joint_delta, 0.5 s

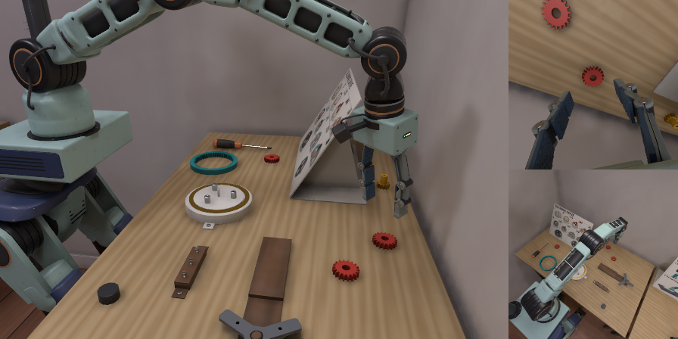R joints 10 60 7 55 3 58 -49, 727 -39 116, 15 14 -98, -66 75 1, 66. Torso joints 355. Base. Camera 600 -701 466, -17 89 -42, 98 19 -1

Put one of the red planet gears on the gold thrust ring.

R488568498468498455507496 B500500500
